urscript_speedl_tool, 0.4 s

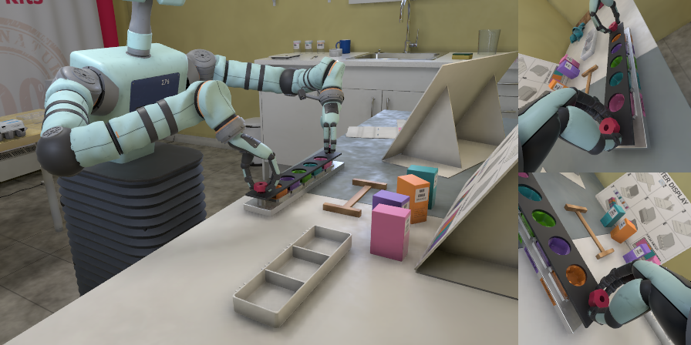R -13 326 839, -2 100 0, 95 1 -30, 22, tips 13 23 104, 20 58 105, 6 58 105. L 167 326 1095, 0 100 1, 4 -1 100, 22, tips 14 -23 104, 20 -56 106, 5 -58 105. Base. Camera 384, -2 33 94, 100 5 0

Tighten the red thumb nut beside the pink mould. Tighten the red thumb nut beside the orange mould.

speedl(in_tool([0.001, 0.004, 0.001, 0.00, 0.01, 2.15]), a=5) # right
rq_move(230) # right
set_thumb([0.000, 0.000, 0.000]) # right
set_index([0.000, 0.000, 0.000]) # right
set_middle([0.000, 0.000, 0.000]) # right
speedl(in_tool([-0.004, 0.000, 0.000, 0.01, -0.01, 2.14]), a=5) # left
rq_move(234) # left
set_thumb([0.000, 0.000, 0.000]) # left
set_index([0.000, 0.000, 0.000]) # left
set_middle([0.000, 0.000, 0.000]) # left
set_base([0.000, 0.000, 0.000])
